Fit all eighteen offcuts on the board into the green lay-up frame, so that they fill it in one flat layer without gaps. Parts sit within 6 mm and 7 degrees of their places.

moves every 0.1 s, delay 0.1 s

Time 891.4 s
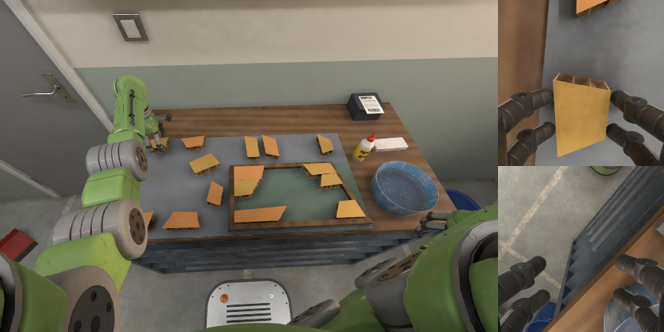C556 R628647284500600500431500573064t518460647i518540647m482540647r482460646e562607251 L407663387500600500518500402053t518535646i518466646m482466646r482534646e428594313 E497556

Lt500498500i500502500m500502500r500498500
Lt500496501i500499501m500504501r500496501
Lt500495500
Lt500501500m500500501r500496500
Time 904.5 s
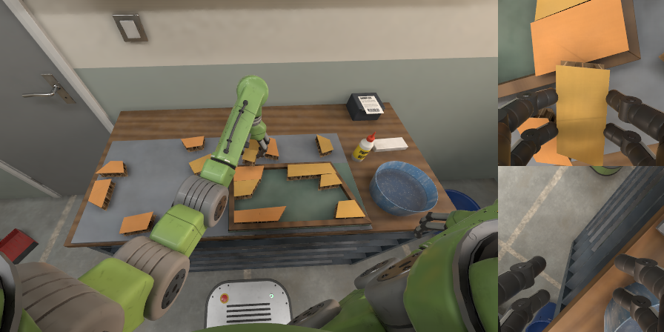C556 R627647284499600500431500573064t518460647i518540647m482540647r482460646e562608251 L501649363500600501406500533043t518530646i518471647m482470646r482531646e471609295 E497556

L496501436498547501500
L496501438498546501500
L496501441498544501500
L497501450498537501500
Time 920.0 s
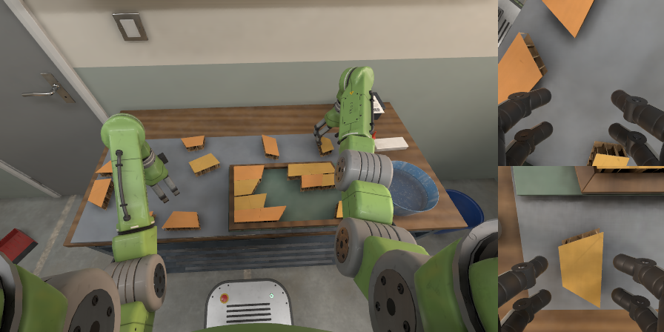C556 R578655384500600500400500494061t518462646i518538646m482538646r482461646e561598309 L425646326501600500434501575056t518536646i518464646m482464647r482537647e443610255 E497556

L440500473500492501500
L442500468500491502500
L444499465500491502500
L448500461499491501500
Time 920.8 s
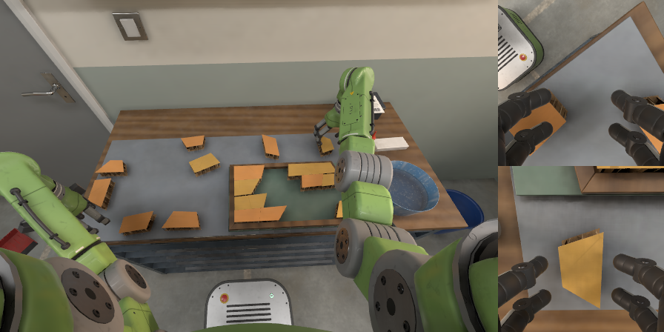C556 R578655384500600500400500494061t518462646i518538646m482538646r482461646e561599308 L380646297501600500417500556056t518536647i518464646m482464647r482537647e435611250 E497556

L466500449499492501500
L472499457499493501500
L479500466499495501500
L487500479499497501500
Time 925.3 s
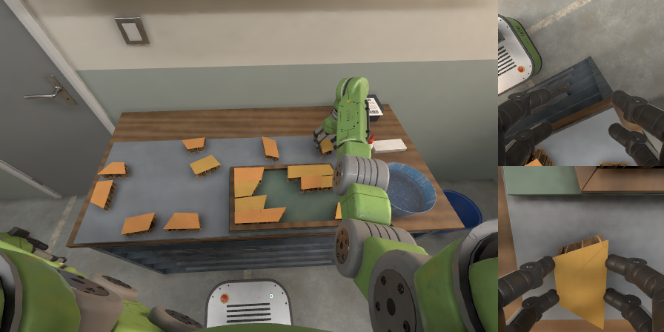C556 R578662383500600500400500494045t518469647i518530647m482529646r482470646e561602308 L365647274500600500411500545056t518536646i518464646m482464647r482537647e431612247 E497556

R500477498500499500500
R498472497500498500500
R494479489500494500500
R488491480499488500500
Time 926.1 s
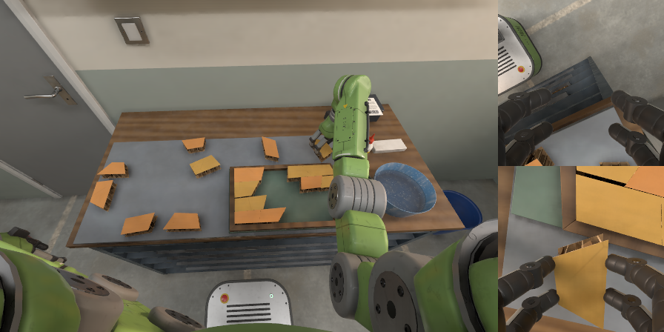C556 R566652365500600502411501455045t518469647i518530647m482529646r482470646e554606290 L365647274500600500411500545056t518536646i518464646m482464647r482537647e431612247 E497556

R464501442498463500500
R464501443498463500500
R465501443498462500500
R467501442498462500500
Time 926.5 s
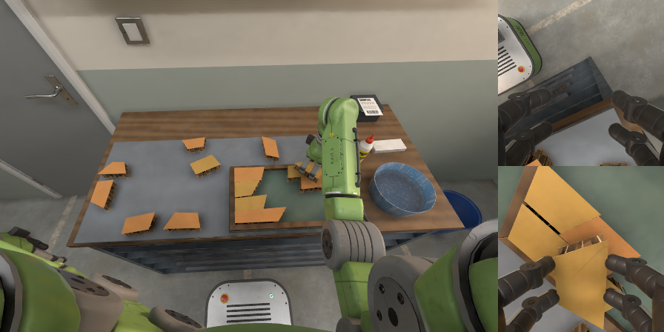C556 R551652343501600502446502416045t518469647i518530647m482529646r482470646e548608267 L365647274500600500411500545056t518536647i518464646m482464647r482537647e431612247 E497556

R472501440498464501500
R478500441498466501500
R485501448498470500500
R490501459498476500500
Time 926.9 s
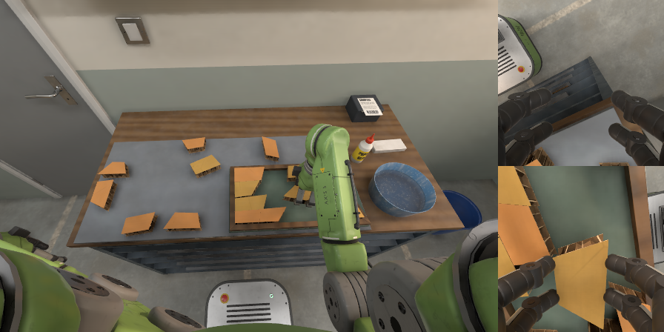C556 R541652320500600501492501400045t518469647i518530647m482529646r482470646e547611245 L365647275500600500411500545056t518536647i518464646m482464647r482537647e431612248 E497556

R494501473498485501500
R497501486499493501500
R499501495499497500500
R500501498
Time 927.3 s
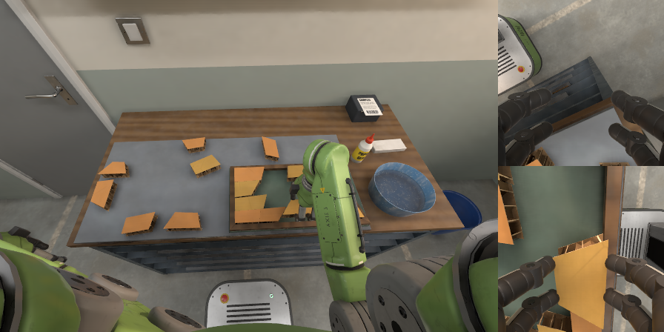C556 R539652313500600501506501400045t518469647i518530647m482529646r482470646e548611239 L365647275500600500411500545056t518536646i518464646m482464647r482537647e431612248 E497556

hold
hold
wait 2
R501500500
hold
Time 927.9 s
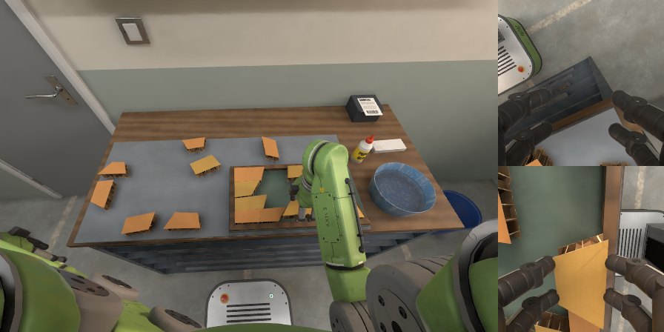C556 R539652312500600500506500400045t518469647i518530647m482529646r482470646e548610239 L365647275500600500411500545056t518536646i518464646m482464647r482537647e431612248 E497556

hold
R501500499
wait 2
R501503499
R500507500500501500500e500509501
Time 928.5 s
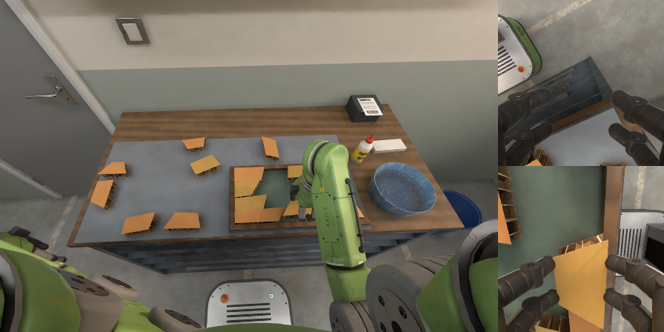C556 R539653312500600500506500400045t518469647i518530647m482529646r482470646e548611239 L365647275500600500411500545056t518536646i518464646m482464647r482537647e431612248 E497556

R500513500
R500518500
R500519498
R499516498
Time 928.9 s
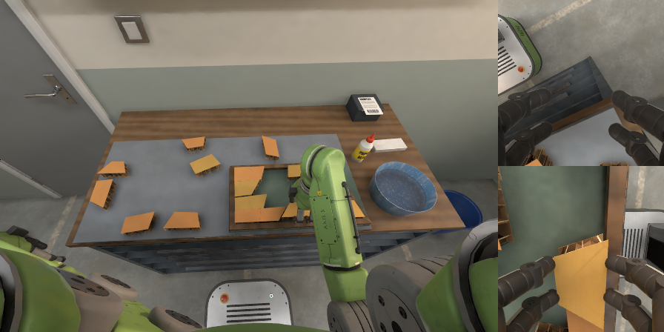C556 R539659312500600500505500400045t518469647i518530647m482529646r482470646e548615238 L365646275500600500411500545056t518536646i518464646m482464647r482537647e431611247 E497556

R496510496
R495504495t500507498i500490497m500491498r500510498
R496501496t500502500i500496500m500497500r500503500
Rt500499500i500501500m500501500r500499500
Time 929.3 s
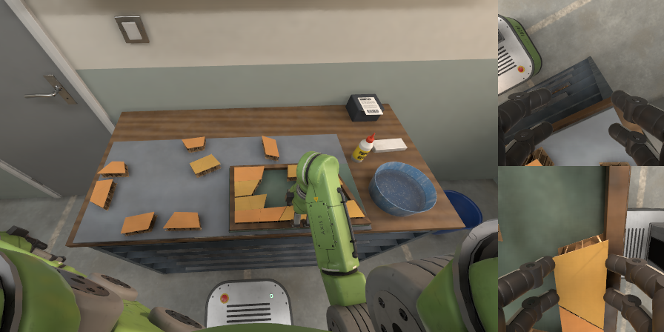C556 R537661311500600500505500400046t518469646i518530646m482530646r482470647e548617237 L365646275500600500411500545056t518536646i518464646m482464647r482537647e431611248 E497556

Rt500499500i500502500r500499500
Rt500498500i500502500m500502500r500499500
Rt500498500i500502500m500503500r500498500
Rt500496500i500504500m500504500r500496500
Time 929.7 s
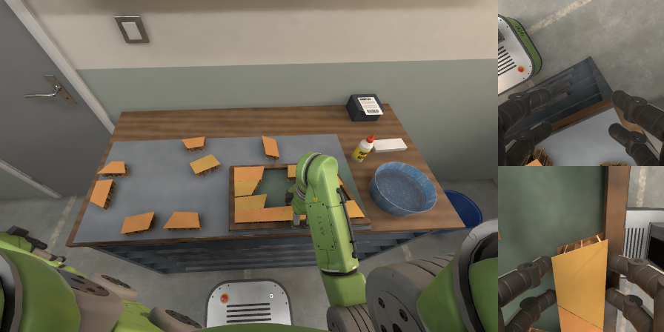C556 R537661311500600500505500400050t518466647i518532647m482532646r482468647e548617237 L365646275500600500411500545056t518536646i518464646m482464647r482537647e431611247 E497556

R501500499t500497500
Ri500503500m500503500
hold
Rr500499500
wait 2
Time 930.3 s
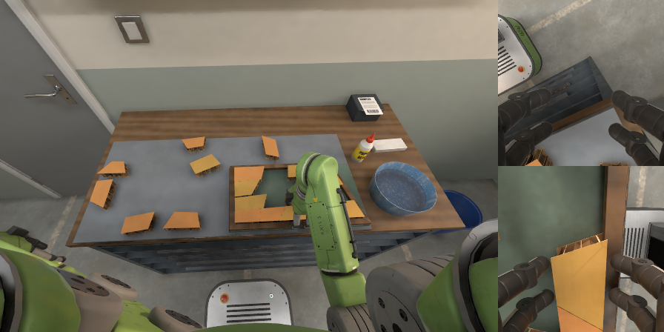C556 R537661311500600500505500400057t518463647i518536646m482536646r482464647e548617237 L365646275500600500411500545056t518536646i518464646m482464647r482537647e431611247 E497556

R501494499
R501488499e500497503 Le500499500
R501484500e499497504
R500485500e499497504
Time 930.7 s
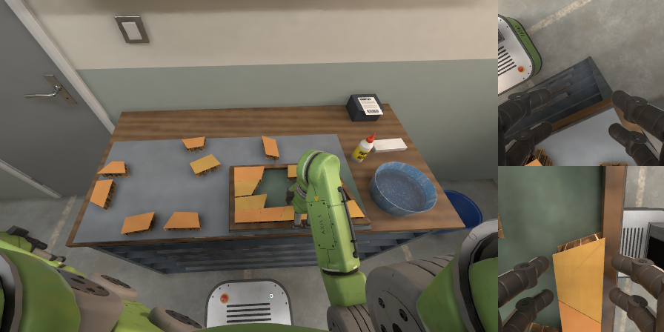C556 R537658311500600500505500400057t518463647i518536646m482536646r482464647e548616237 L365646275500600500411500545056t518536646i518464646m482464647r482537647e431611248 E497556

R500491500e500497503
Re500499501
hold
hold
B500502500
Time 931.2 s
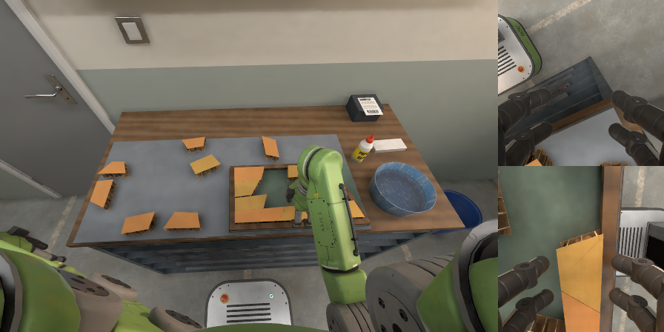C556 R537656311500600500505500400057t518463647i518536646m482536646r482464647e548616238 L365646275500600500411500545056t518536647i518464646m482464647r482537647e431611247 E497556

B500509500
B500518500
R498499499 B500528500
B500536499
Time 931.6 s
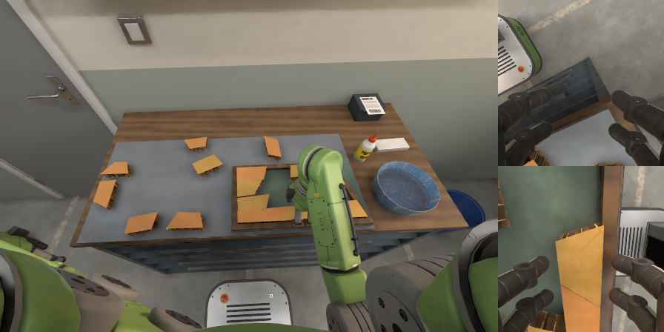C556 R536656311499600500505500400057t518463647i518536646m482536646r482464647e546616238 L364646275500600500411500545056t518536647i518464646m482464647r482537647e429611247 E497556

B500544499
B500551499
B500556499
B500559499
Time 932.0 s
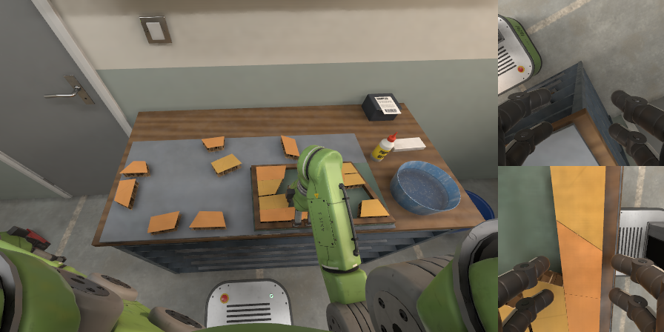C556 R537656311500600500505500400057t518463647i518536646m482536646r482464647e550616239 L365646275500600500411500545056t518536646i518464646m482464647r482537647e434611248 E497556

B500561500
B500563499
B500562499
B500559499
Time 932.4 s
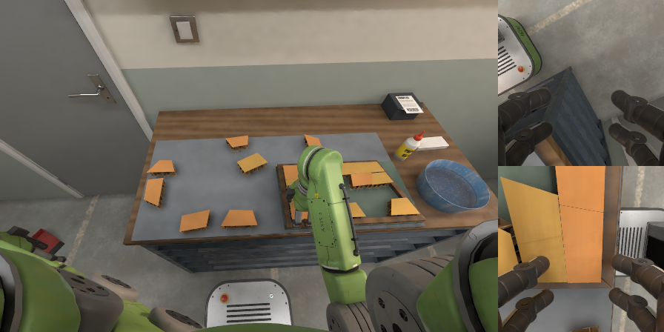C556 R537656311500600500505500400057t518463647i518536646m482536646r482464647e548616238 L365646275500600500411500545056t518536646i518464646m482464647r482537647e432611247 E497556

B500555500
B500549499
B500542499
B500534499
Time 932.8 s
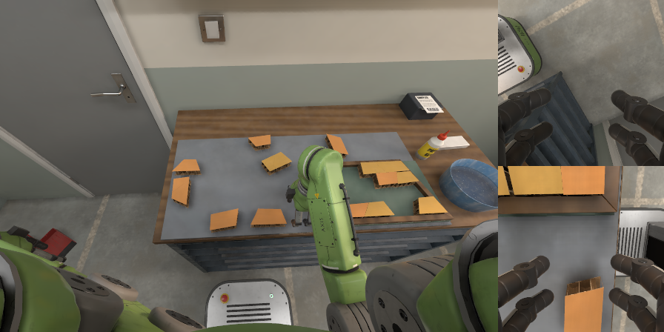C556 R538655311500600500505500400057t518463647i518536646m482536646r482464647e551616239 L366647275501600500411500545056t518536646i518464646m482464647r482537647e435611248 E497556

B500526500
B500516500
B500507500
hold
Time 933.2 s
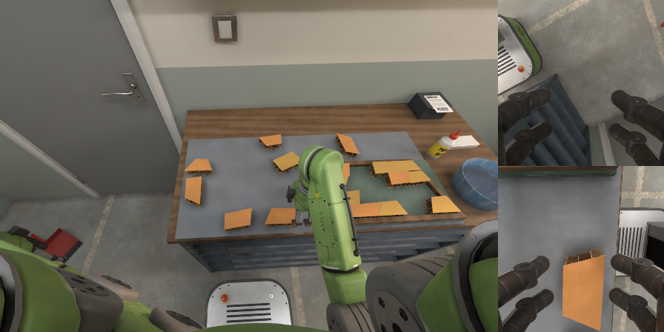C556 R538655311500600500505500400057t518463647i518536646m482536646r482464647e550616238 L366647275501600500411500545056t518536646i518464646m482464647r482537647e434611247 E497556

hold
hold
hold
hold
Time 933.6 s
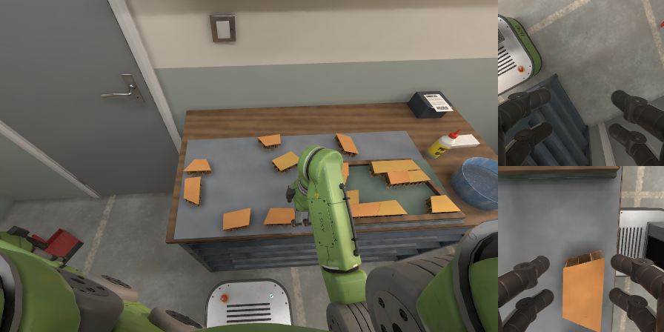C556 R537656311500600500505500400057t518463647i518536646m482536646r482464647e547616238 L365646275500600500411500545056t518536646i518464646m482464647r482537647e431611247 E497556

hold
hold
hold
hold
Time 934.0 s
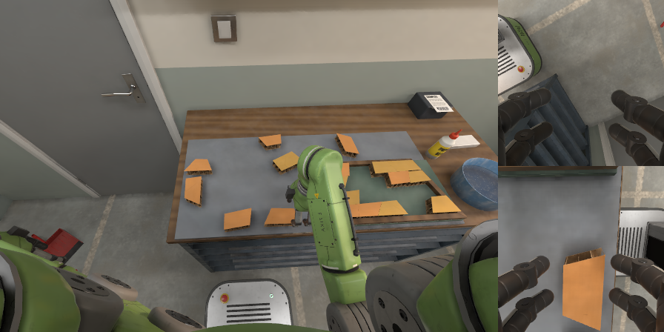C556 R537656311500600500505500400057t518463647i518536646m482536646r482464647e548616238 L365646275500600500411500545056t518536646i518464646m482464647r482537647e432611247 E497556

R498500499t500496500i500505500m500505500r500495500
R493500499500501500500
R484499498500503500500
R478500497500504500500
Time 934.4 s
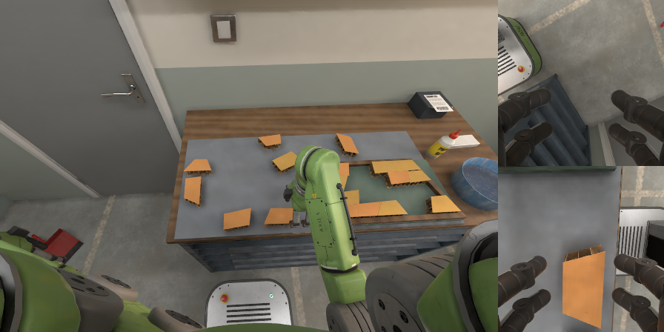C556 R533655311500600500503500400064t518460647i518540646m482540646r482460647e548616239 L365646275500600500411500545056t518536647i518464646m482464647r482537647e431611248 E497556

R479503497500503500500
R485505498500502501500
R492505499
R498505499
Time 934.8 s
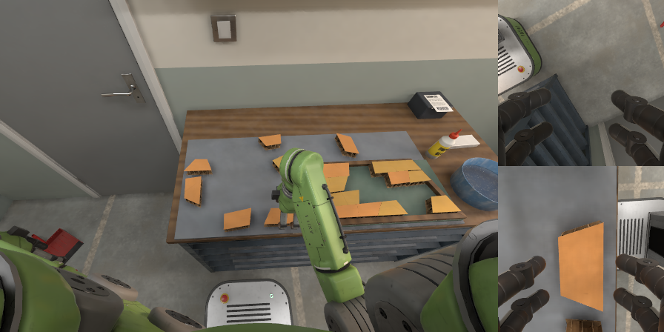C556 R527657310500600500500500400065t518460647i518541646m482540646r482459647e548618240 L365646275500600500411500545056t518536646i518464646m482464647r482537647e431611247 E497556

hold
R501501499500501500500
hold
hold
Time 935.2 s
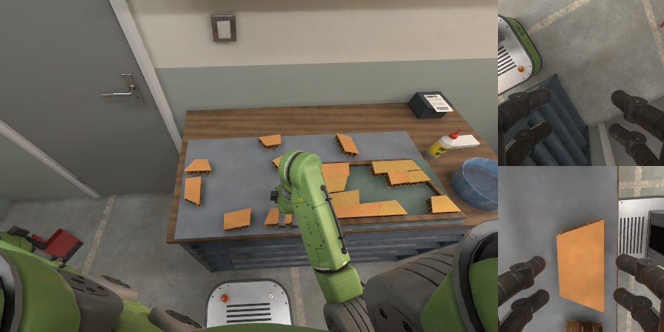C556 R526658310500600500499500400065t518460647i518541646m482540646r482459647e548619240 L365646275500600500411500545056t518536646i518464646m482464647r482537647e431611247 E497556

R500504500
R500508500
R500512499
R500514499t500503500i500497500m500497500r500503500
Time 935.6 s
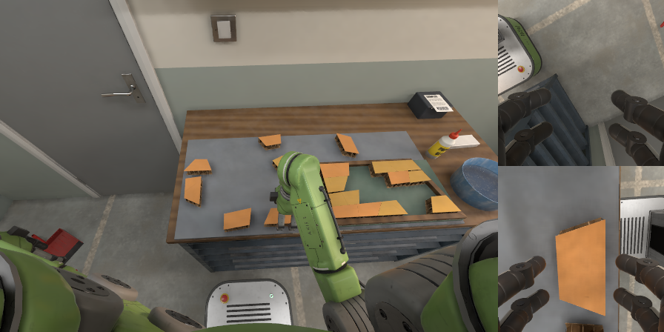C556 R526661310500600500499500400065t518460647i518541646m482540646r482459647e548621240 L365646275500600500411500545056t518536646i518464646m482464647r482537647e431611247 E497556

R500513499i500496500m500496500r500504500
R500508499t500507499i500490499m500490499r500510499
R501504499t500501500i500499500m500499500r500501500
Rt500501500i500500501m500501500r500499500
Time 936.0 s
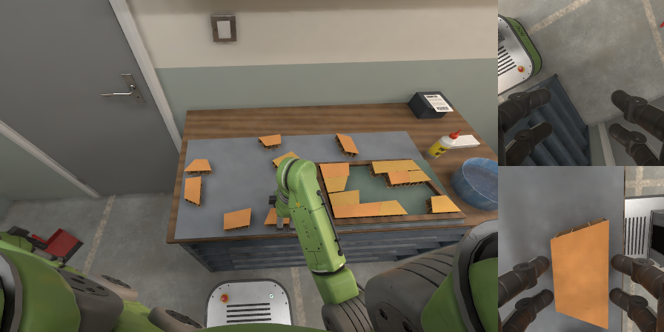C556 R526665310500600500499500400054t518465646i518535646m482534646r482465646e548623240 L365646275500600500411500545056t518536646i518464646m482464647r482537647e431611247 E497556

Rt500499501i500502501m500503501
Rt500503500i500497500m500497500r500503500
Rt500505500i500495500m500495500r500505500
Rt500505500i500495500m500495500
Rt500505500i500495500m500499500r500505500
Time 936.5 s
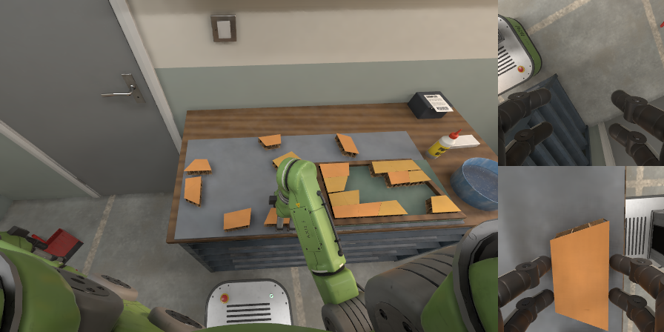C556 R526665310500600500499500400051t518467647i518533647m482534646r482466646e548623240 L365646275500600500411500545056t518536646i518464646m482464647r482537647e431611247 E497556

Rt500502499i500496499m500496499r500504499
Rt500506499i500491498m500490499r500509499
Rt500509498i500485496m500485497r500513497
Rr500514497
Rt500509498
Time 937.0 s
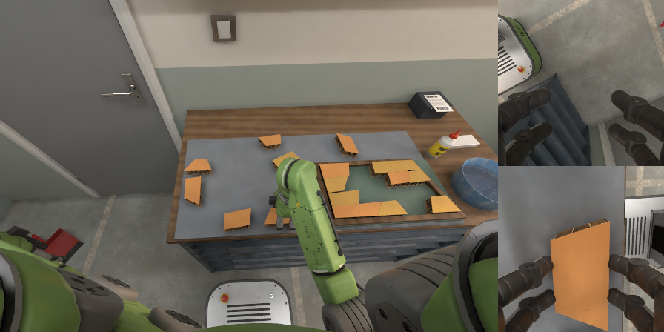C556 R526665310500600500499500400048t518468647i518532646m482533646r482467646e548623240 L365646275500600500411500545056t518536646i518464646m482464647r482537647e431611247 E497556

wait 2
R500494499
R500486499
R501475500
R502467501
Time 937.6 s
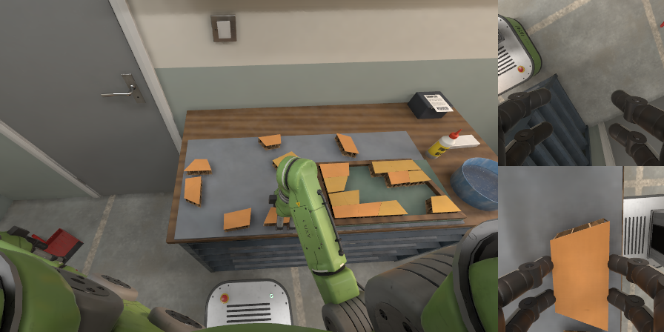C556 R526661310500600500499500400047t518468647i518532646m482532646r482467646e548620240 L365646275500600500411500545056t518536646i518464646m482464647r482537647e431611247 E497556

R505472504500504500500
R509483510500510500500
R517493521500519500500
R526498531500528500500
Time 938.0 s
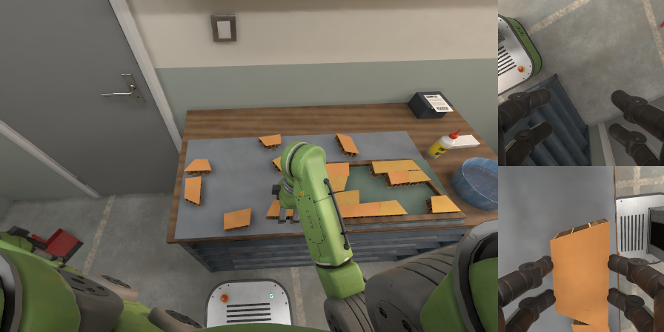C556 R528652313500600500490500401047t518468647i518532646m482532646r482467646e547615245 L365646275500600500411500545056t518536647i518464646m482464647r482537647e431611248 E497556

R533500540500536500500
R539500543500541500500
R548499534500544499500e504500532
R556499521501545499500e509497520
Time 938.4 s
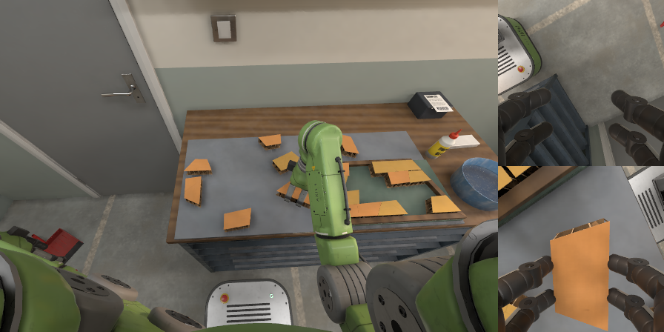C556 R543652329499600499440499420047t518468647i518532646m482532646r482467646e547615259 L365646275500600500411500545056t518536647i518464646m482464647r482537647e432611247 E497556

R561499505501544499500e511499508
R563500494501544499500e512500502
R563500489501545499500e512501501
R563500488500545499500e513499501
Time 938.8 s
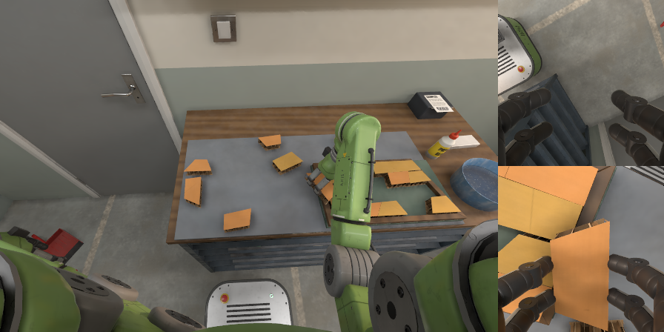C556 R568652331499600500404499471047t518468647i518532646m482532646r482467646e552615261 L365647274500600500411500545056t518536646i518464646m482464647r482537647e431611247 E497556

R563500488500545499500e515498504
R563500488500544499500e517497506
R563500488500544499500e519495508 Le500501500
R563500487500545499500e522493509 Le500502500
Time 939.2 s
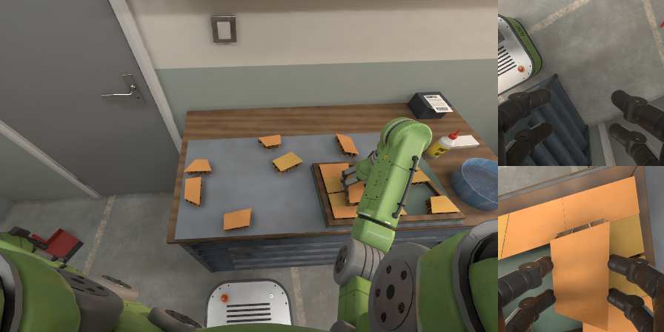C556 R590652327499600500404499527047t518468647i518532646m482532646r482467646e557614263 L365647275500600500411500545056t518536646i518464646m482464647r482537647e431612247 E497556

R562500487500545499500
R562500487500544499500
R561499488500543499500
R558500488500541498500
